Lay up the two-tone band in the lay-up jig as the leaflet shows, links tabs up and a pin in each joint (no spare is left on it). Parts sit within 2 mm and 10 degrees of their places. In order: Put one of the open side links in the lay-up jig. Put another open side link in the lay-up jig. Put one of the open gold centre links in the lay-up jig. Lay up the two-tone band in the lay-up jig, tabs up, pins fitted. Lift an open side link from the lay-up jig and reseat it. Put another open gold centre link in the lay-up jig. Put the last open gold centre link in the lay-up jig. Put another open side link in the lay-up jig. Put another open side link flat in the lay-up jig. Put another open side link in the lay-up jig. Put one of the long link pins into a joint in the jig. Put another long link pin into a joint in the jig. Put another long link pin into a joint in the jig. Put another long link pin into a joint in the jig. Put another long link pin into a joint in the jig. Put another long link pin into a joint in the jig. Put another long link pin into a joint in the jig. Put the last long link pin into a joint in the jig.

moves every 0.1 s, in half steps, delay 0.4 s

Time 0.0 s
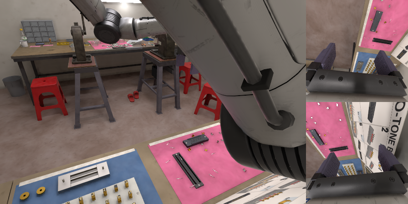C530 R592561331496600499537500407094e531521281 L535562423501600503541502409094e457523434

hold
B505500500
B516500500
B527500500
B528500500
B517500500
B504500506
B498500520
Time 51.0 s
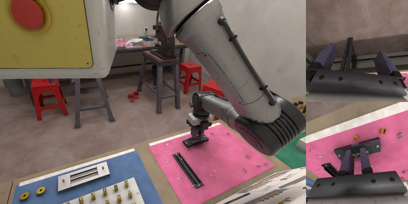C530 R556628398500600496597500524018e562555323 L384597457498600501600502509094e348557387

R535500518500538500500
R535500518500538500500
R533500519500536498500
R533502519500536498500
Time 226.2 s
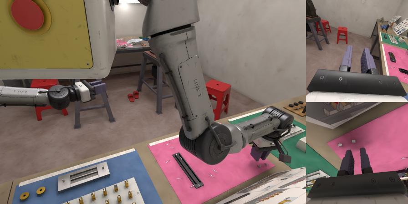C530 R606628370500600504400500490018e534574333 L449585427576498565565500424024e337561370

R500510500
R502508500500500500500
hold
R500502500
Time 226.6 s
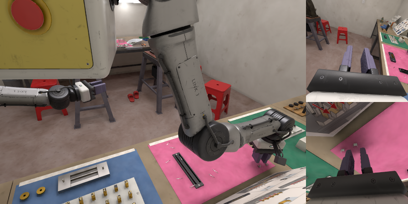C530 R608631370501600504400500506018e534575336 L448585427576498565565500424024e337561370

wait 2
R500506502
R502510502
R502510502
R500510500
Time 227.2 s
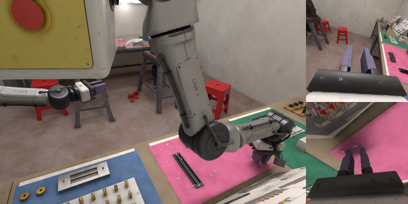C530 R608632370501600504400500506018e535575337 L449585427576498565565500424024e337561370

hold
R500504500
R500502500
hold
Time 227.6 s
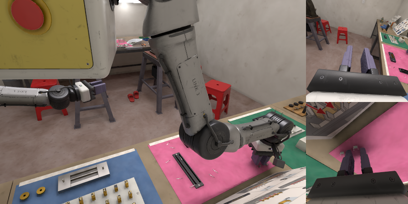C530 R608634370500600504400500506018e535575337 L449585427576498565565500424024e337561370

R500500500500500500497
hold
hold
R500500500500500500497
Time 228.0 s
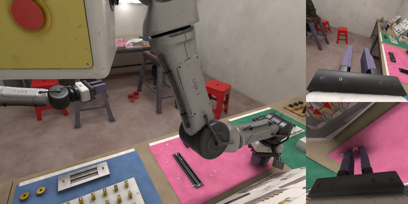C530 R608635370501600504400500506018e535575338 L449585427576498565565500424024e337561370

hold
R500500500500500500497
hold
hold
hold
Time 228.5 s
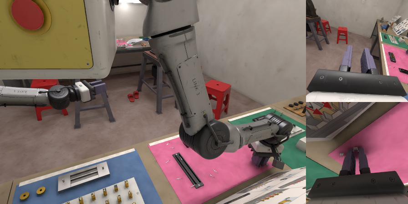C530 R608635370501600504400500506012e535575338 L449585427576498565565500424024e337561370

hold
R500494500e502498492
R500488500
R500486500500498500500
R498488500500492500500
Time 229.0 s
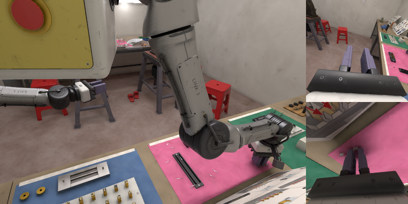C530 R608635370501600504400500506010e535575338 L449585427576498565565500424024e337561370

R496486500500480500500
R494484500500468500500
R488484505500464500500
R482486509500462500500
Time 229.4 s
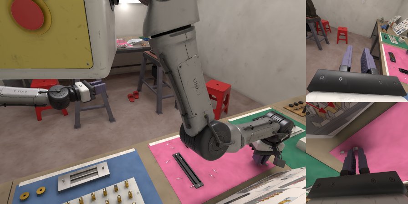C530 R608633370501600504400500505010e535575336 L449585427576498565565500424024e337561370

R476490509500462500500
R476492509500462500500
R476494509500462502500
R476494511500462502500
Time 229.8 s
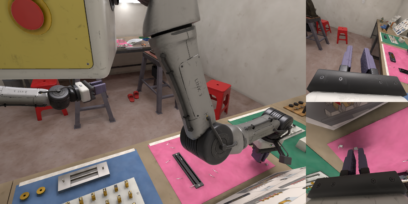C530 R605629371500600504402501482010e535574333 L449585427576498565565500424024e337561370

R478496511500462500500
R478496511500464500500
R476496509500464500500
R476496509500462500500
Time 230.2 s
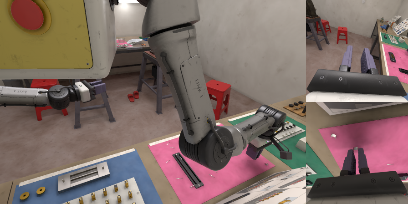C530 R600628372498600503411500455010e534574328 L449585427576498565565500424024e337561370

R476498511502462500500
R476498511500462502500e507490478
R476498511500462502500
R478498509500462500500
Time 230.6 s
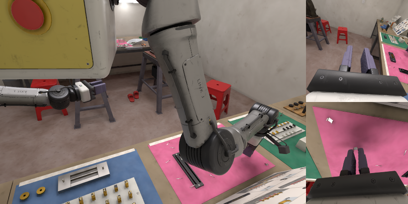C530 R594627373498600503427500432010e533573324 L449585427576498565565500424024e337561370

R476498511500462500500
R476498511500462500500
R476498511500464500500
R476500509500464500500
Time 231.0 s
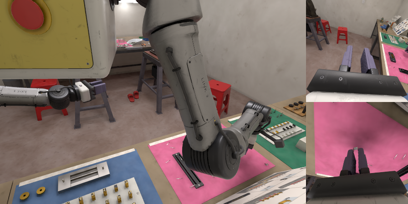C530 R589626375497600502449500414010e534571319 L449585427576498565565500424024e337561370

R476500509500462502500
R476500511500462502500
R478500511500462500500
R478498511502462500500
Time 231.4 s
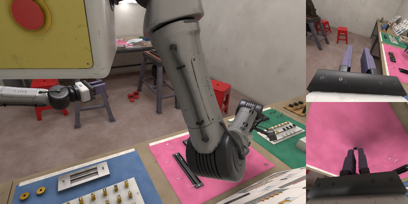C530 R584626376497600501475500403010e535570316 L449585427576498565565500424024e337561370

R476498511502462500500
R476500511500464500500
R476500511500464500500
R476500511500462500500
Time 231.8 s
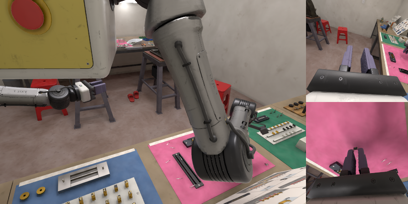C530 R580626378496600500503500400010e537568313 L449585427576498565565500424024e337561370

R476500509500462502500
R476500511500462502500
R476498511500464500500
R476498511500462500500
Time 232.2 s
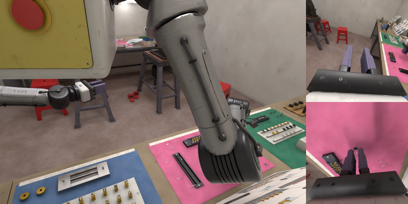C530 R575626380497600499530500405010e539566311 L449585427576498565565500424024e337561370

R476500509500462500500
R478500511500462500500
R476500511500464500500
R474500511500464500500
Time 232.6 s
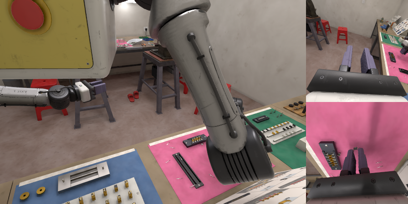C530 R571626382497600498556500417010e543563310 L449585427576498565565500424024e337561370

R474500511500462502500
R476500511500462502500
R478500511500462500500
R478502509500462500500
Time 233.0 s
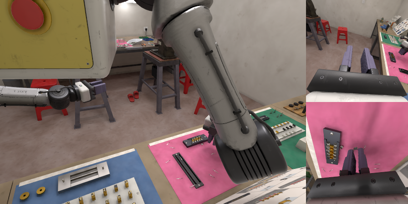C530 R567626384498600497577500436010e547561310 L449585427576498565565500424024e337561370

R476502509500462500500
R476500511500464500500
R478500511500464500500
R478502511500462500500
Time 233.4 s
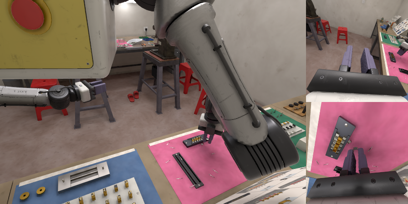C530 R562626386498600496592500460010e551559311 L449585427576498565565500424024e337561370

R476502509500462500500
R474502509500462502500
R476502511500462502500
R478502511500464500500
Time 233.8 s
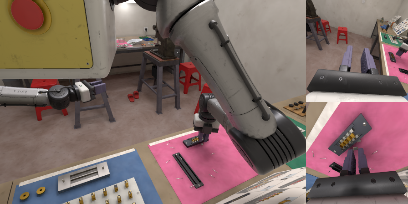C530 R558626388499600496599500487010e555557313 L449585427576498565565500424024e337561370

R480502511500464500500
R482504509500464500500
R488504505500474500500
R494506502500488500500
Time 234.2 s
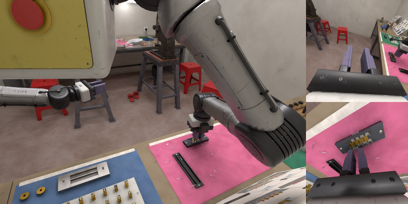C530 R554627391500600496599501515010e559555316 L449585427576498565565500424024e337561370

R498508500
R500508500
R500506500
R500504500
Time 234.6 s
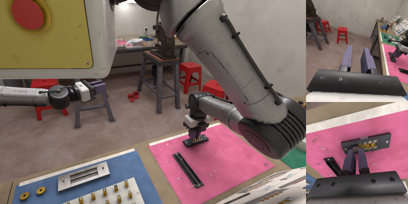C530 R551627393501600496593500536010e562553320 L449585427576498565565500424024e337561370

R500502500500498500500
hold
hold
R500502500
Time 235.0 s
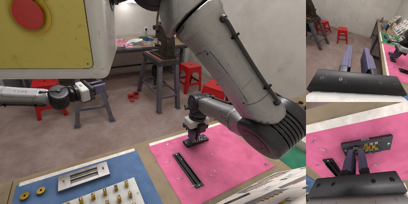C530 R551629393501600496593500537010e562554320 L449585427576498565565500424024e337561370

R500504498
R500506498
R500506500
R500506500
R500504500
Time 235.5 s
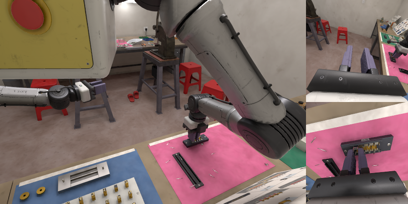C530 R551629393501600496593500538010e562554320 L449585427576498565565500424024e337561370

hold
hold
hold
hold
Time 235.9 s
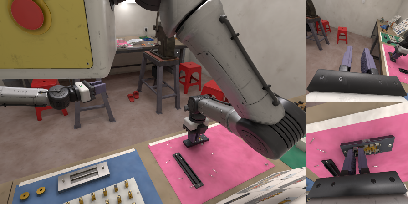C530 R551630393501600496593500538010e562554320 L449585427576498565565500424024e337561370

hold
hold
R500502498
hold
R500502498
R500502500
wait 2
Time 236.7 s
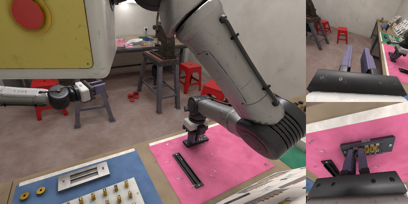C530 R551631393501600496593500538010e562554320 L449585427576498565565500424024e337561370

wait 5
R502502500
hold
hold
hold
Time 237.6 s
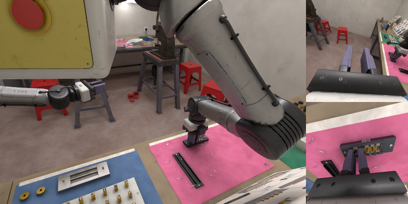C530 R551631393501600496593500538010e561554320 L449585427576498565565500424024e337561370

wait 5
R500500500500500500508
hold
hold
hold
hold
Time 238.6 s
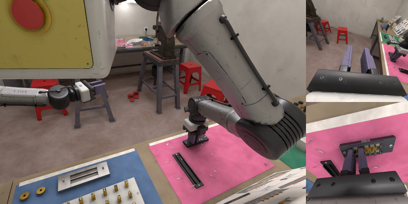C530 R551631393501600496593500538010e562554320 L449585427576498565565500424024e337561370

hold
R498492500500500500497
R498486502500502500500
R500486502500510500500
R504490500500520500500
R508488496500528500500
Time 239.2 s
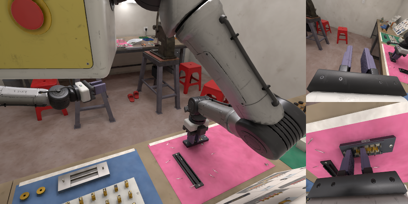C530 R551631393501600496593500538018e562554320 L449585427576498565565500424024e337561370

R512486491500534500497
R518488489500536500500
R521492487500536500500
R523496487500538500500
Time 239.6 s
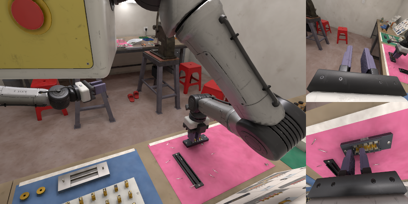C530 R551629393501600496595500531015e561554319 L449585427576498565565500424024e337561370

R525498487500536500500
R525500485500536500500
R525500485500536500500
R523502487500536500500
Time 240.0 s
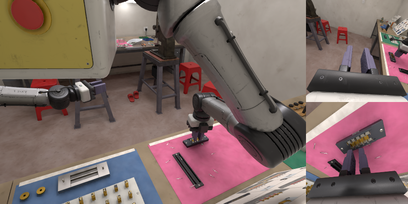C530 R554626390500600496600500505012e558555315 L449585427576498565565500424024e337561370

R523502487500536500500
R523502487500538498500
R525504487500538498500
R523504487500536500500
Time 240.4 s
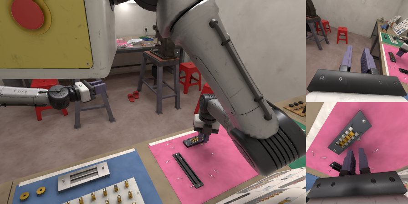C530 R559626386498600496597501478012e555556312 L449585427576498565565500424024e337561370

R523504487500536500500
R523506487500536500500
R524508489500536500500
R522510489500536500500
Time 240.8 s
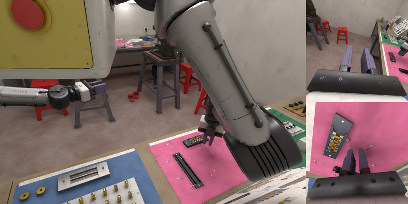C530 R563627383498600497587500452012e550558309 L449585427576498565565500424024e337561370

R520514489500536498500
R514518491500536498500
R508520496500536500500
R506514498500532500500
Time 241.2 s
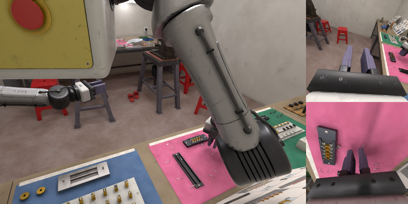C530 R568628381497600497571501430012e546561308 L449585427576498565565500424024e337561370

R502508498500524500500
R500508500500512500500
R500510500500504500500
R500508500
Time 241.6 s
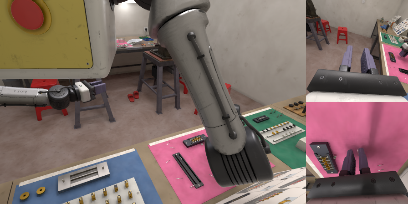C530 R570631379496600498550500413012e541564309 L449585427576498565565500424024e337561370

R500506500
hold
hold
hold
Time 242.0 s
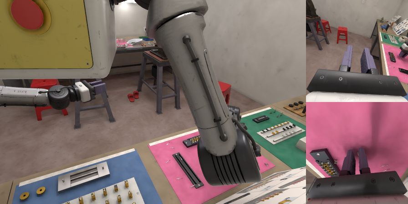C530 R570633379496600499540501408012e538566311 L448585427576498565565500424024e337561370

R500504498
R500508498
R500510498
R500508500
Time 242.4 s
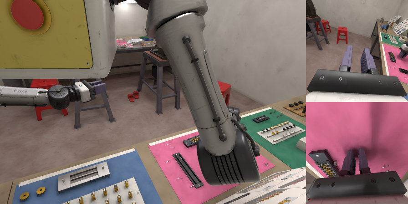C530 R570634379496600499540500408012e538566311 L449585427576498565565500424024e337561370

R500506500
hold
R500502500
R500502500
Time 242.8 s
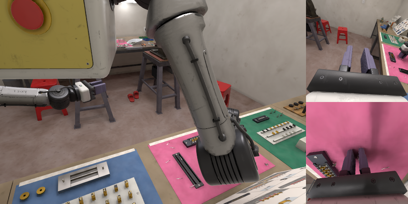C530 R570636379496600499540500408012e538566311 L449585427576498565565500424024e337561370

hold
hold
R500500500500500500497
hold
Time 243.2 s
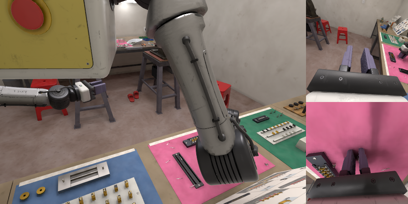C530 R570636379496600499540500408012e538567311 L449585427576498565565500424024e337561370

hold
hold
R500500500500500500497
hold
R500500500500500500497
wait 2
